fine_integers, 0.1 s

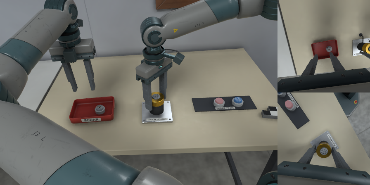R 602 119 53, 0 0 -100, -47 88 0, 68. L 693 351 128, 0 0 -100, -31 -95 0, 52. Camera 48 327 563, 76 -20 -62, -32 -94 -8
60175,11866,5314,7669,-30452,5,6797,69268,35071,12786,31017,-4983,15,5200

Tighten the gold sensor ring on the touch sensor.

60170,11867,5292,7931,-30372,17,2797,69275,35081,12781,31014,-4984,18,5200
